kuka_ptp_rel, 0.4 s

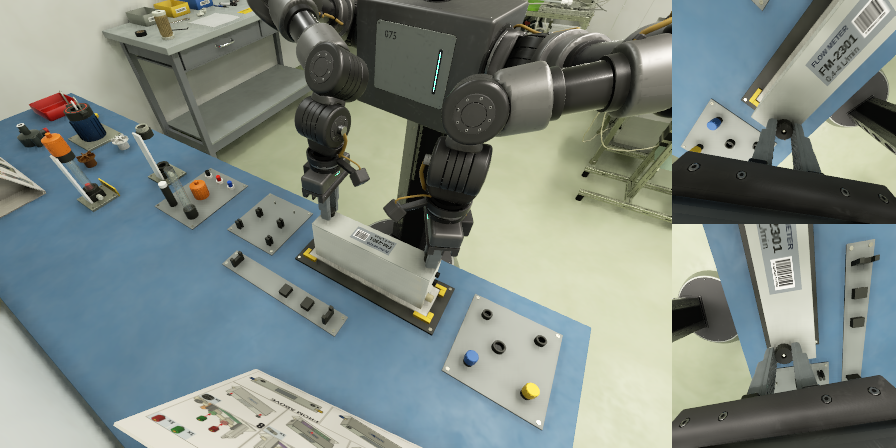R joints 115 -15 -116 75 -64 32 -101, 516 80 136, 0 0 -100, 97 23 1, 21. L joints 121 42 -121 115 -71 17 106, 479 310 136, 0 -1 -100, -81 -59 1, 21. Torso joints 705. Base. Camera 854 444 623, -48 -49 -73, -68 73 -4

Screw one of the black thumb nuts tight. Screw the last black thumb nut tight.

R: PTP_REL {A1 -2.65, A2 0.86, A3 4.42, A4 -1.67, A5 -5.33, A6 -2.92, A7 44.49}
R: GRIP(11.4)
L: PTP_REL {A1 1.44, A2 -0.63, A3 -2.44, A4 0.26, A5 1.90, A6 0.08, A7 -47.29}
L: GRIP(10.7)
